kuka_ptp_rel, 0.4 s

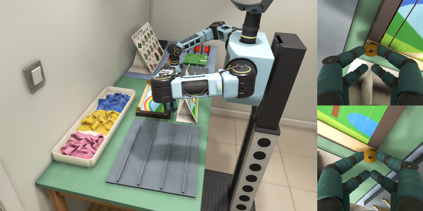R joints 74 73 -94 112 -102 78 -84, 398 -332 51, -7 -5 -100, 57 -82 0, 19, tips 18 -17 130, 19 18 131, -19 7 127, -19 -8 127. L joints 82 16 -104 101 -97 73 25, 365 -16 52, -7 -4 -100, 47 -88 0, 19, tips 19 19 131, 19 -17 131, -19 -11 129, -19 10 129. Torso joints 709. Base. Camera 181 1044 798, 19 -81 -56, -97 -24 2

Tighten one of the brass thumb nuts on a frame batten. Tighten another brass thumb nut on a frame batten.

R: PTP_REL {A1 -0.04, A2 0.26, A3 0.00, A4 0.55, A5 2.78, A6 -2.68, A7 47.25}
R: GRIP(4.9)
R: SET_thumb({thumb_x 0.0, thumb_y -3.4, thumb_z 1.6})
R: SET_index({index_x 0.0, index_y 5.4, index_z 2.2})
R: SET_middle({middle_x 0.0, middle_y 4.4, middle_z 1.4})
R: SET_ring({ring_x 0.0, ring_y -4.5, ring_z 1.7})
L: PTP_REL {A1 1.96, A2 -0.41, A3 -1.85, A4 -0.23, A5 1.25, A6 1.98, A7 -47.27}
L: GRIP(4.7)
L: SET_thumb({thumb_x 0.4, thumb_y -2.6, thumb_z 0.0})
L: SET_index({index_x 0.0, index_y 1.4, index_z 0.0})
